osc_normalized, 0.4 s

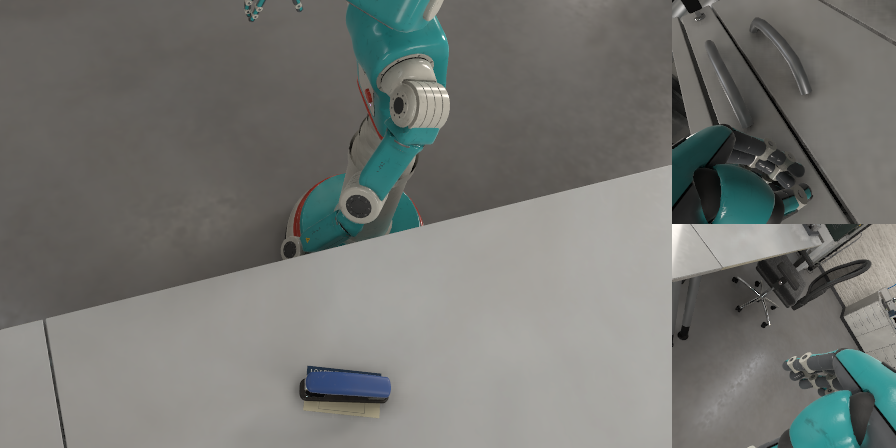R 299 29 1089, 0 0 -100, 100 0 0, 63, tips 10 -8 81, 14 69 82, 3 70 83, -8 70 80, -19 69 68. L 308 345 490, -29 80 -52, -94 -34 0, 4, tips 10 -24 82, 14 -38 83, 2 -38 83, -9 -37 79, -21 -39 72. Camera 569 812 1978, -24 -40 -88, -94 31 12

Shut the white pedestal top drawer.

[-0.002, 0.008, 0.000, 0.000, 0.000, 0.000, -1.00, 0.000, 0.000, 0.000, 0.000, 0.000, 0.000, 0.000, 0.000, 0.000, 0.000, 0.000, 0.000, 0.000, 0.000, 0.000, 0.046, -0.070, 0.087, 0.002, -0.031, 0.013, 0.88, 0.000, 0.000, 0.000, 0.000, 0.000, 0.000, 0.000, 0.000, 0.000, 0.000, 0.000, 0.000, 0.017, 0.005, -0.002]
